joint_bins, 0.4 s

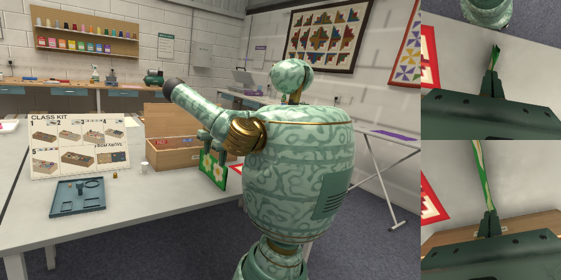R joints 92 -5 -83 70 118 -115 -65, 495 82 928, 0 0 -100, 5 100 0, 2. L joints 123 25 -118 130 116 -74 117, 345 90 927, 0 0 -100, 4 100 0, 2. Torso joints 281. Base. Camera -447 725 1368, 78 -54 -31, -54 -83 10

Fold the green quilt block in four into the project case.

126 138 129 140 126 131 129 1 128 118 129 122 132 127 131 1 128 128 128 128
